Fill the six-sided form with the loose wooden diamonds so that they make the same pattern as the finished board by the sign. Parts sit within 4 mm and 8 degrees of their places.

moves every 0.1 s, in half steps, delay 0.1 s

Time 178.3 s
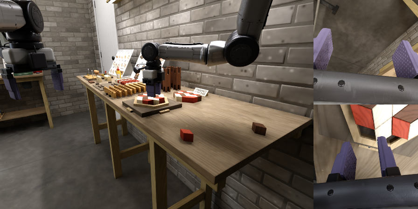C518 R501553433500600501549500587036e576506400 L422531363500600500556500583094e438487283

R599498439499506498500
R597500438500506500500
R598502437500506500500
R597502438500506500500
R597502438497506499500
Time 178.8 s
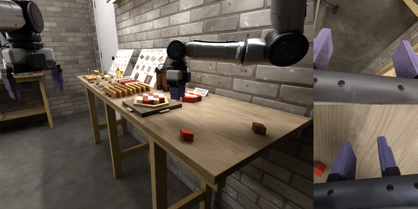C518 R525553417500600501554499584036e602504387 L422531363500600500556500583094e438487283

R597500438497506499500
R597500438500506500500
R597502438500506500500
R597506438500506500500
R597514438500506500500
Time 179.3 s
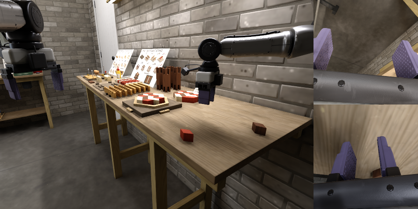C518 R550553400500600500558500581036e626493373 L422531363500600500556500583094e438487283

R597520438500506500500e573438432
R597524438499508498500
R595526439499506498500
R590526444500506500500
R580524451500506500500
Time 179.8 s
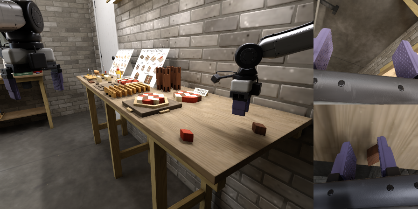C518 R574559384500600500562500578036e641477356 L422531363500600500556500583094e438486283

R556516465
R530508480500502500500
R510502493500502500500
hold
hold
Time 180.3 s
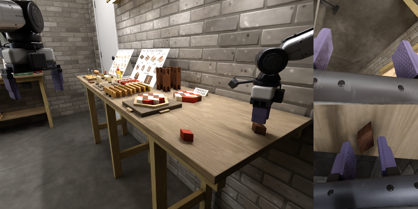C518 R582561379500600500565500576036e645471352 L422531363500600500556500583094e438486283

hold
R500508500
R500516500
R499520498
R501520497
R500514500
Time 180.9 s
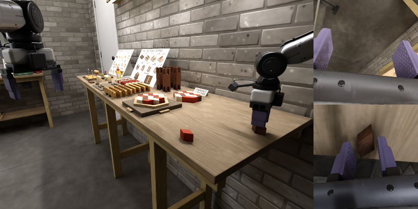C518 R582565379500600500565500576036e644473352 L422531363500600500556500583094e438486283

R501510502
hold
hold
hold
R500500500500500500464
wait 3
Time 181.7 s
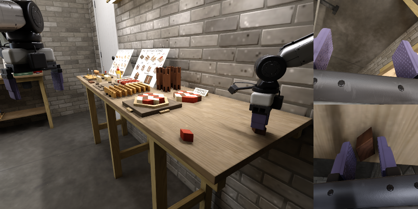C518 R582566379500600500565500576036e643474352 L422531363500600500556500583094e438486283

hold
hold
hold
hold
R500494500
R498484501
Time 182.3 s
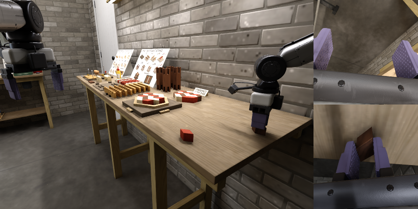C518 R582566379500600500565500576025e643473352 L422531363500600500556500583094e438486283

R488462508500506500500
R473438522500514500500
R450434538500520500500
R430450557500522500500
R415472567500524500500
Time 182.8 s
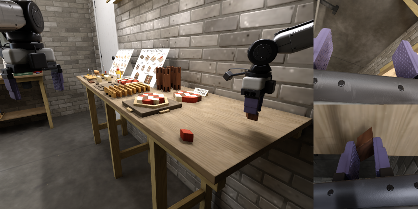C518 R573553386500600500573500568025e641477353 L422531363500600500556500583094e438486283

R411488572500524500500
R411498569500524500500
R411500572502524499500
R411500572502524499500
R411500572500526500500
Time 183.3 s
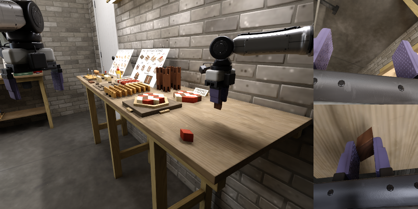C518 R550552405500600500586500551025e620497364 L422531363500600500556500583094e438486283

R411500569501526502500
R411500569501524502500
R412500571500524500500
R411500573500524500500
R412500571500524500500
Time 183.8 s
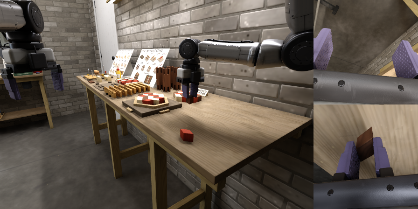C518 R528552424500600500595500530025e594509376 L422531363500600500556500583094e438486283

R411502569502524499500
R415502567502524499500
R421500562501524502500
R439500548501522502500
R462500532500516500500
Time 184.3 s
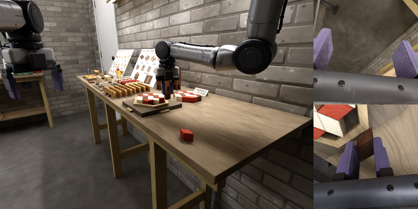C518 R508552440500600500600500509025e570510387 L422531363500600500556500583094e438486283

R483500515500510500500
hold
hold
hold
hold
R498508501
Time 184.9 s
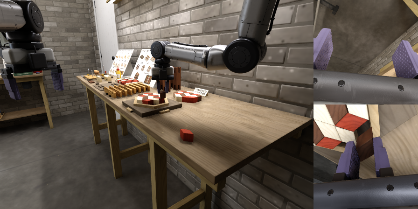C518 R506552442500600500600500505025e568510389 L422531363500600500556500583094e438486283

R498514501
R496518502
R497518504
R496518506
R496518506
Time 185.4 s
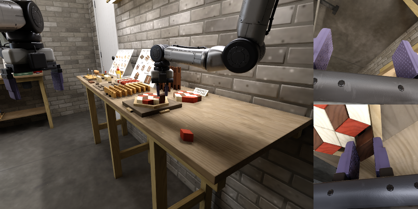C518 R505557443500600500600500505025e566510389 L422531363500600500556500583094e438486283

R497516504
R499514503
R498510501
R500506500500500500515
R500504500500500500511
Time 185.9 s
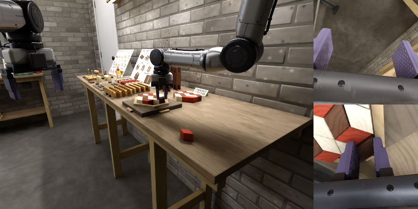C518 R505560443500600500600500505025e566510389 L422531363500600500556500583094e438486283

hold
hold
hold
hold
R500498500
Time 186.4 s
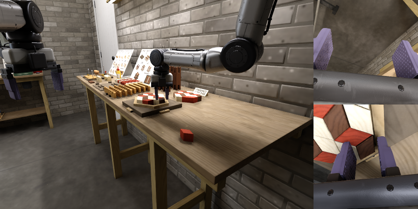C518 R505560443500600500600500505036e566510389 L422531363500600500556500583094e438486283

R502494499
R502488495
R506476477500498500500
R511466454500494500500
R521470425500494500500
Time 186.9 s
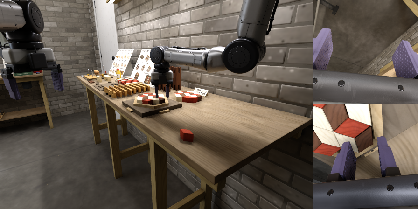C518 R506555439500600500600500507036e568511386 L422531363500600500556500583094e438486283

R524482405500494500500
R527494393499494498500
R528500390499492498500
R528502390500492500500
R529506392500494500500
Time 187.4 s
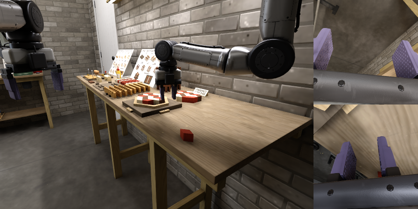C518 R512553413500600501599500513036e580512368 L422531363500600500556500583094e438486283

R529514392498494501500
R529520392498494501500e552486434
R528524390500494500500
R527526393500494500500
R526526400500494500500
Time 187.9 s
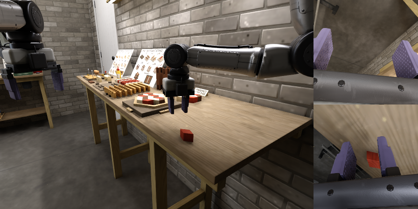C518 R519558385500600500598500518036e593508350 L422531363500600500556500583094e438487283

R523524412499494498500
R516516438499494498500
R508508467
R504502489
hold
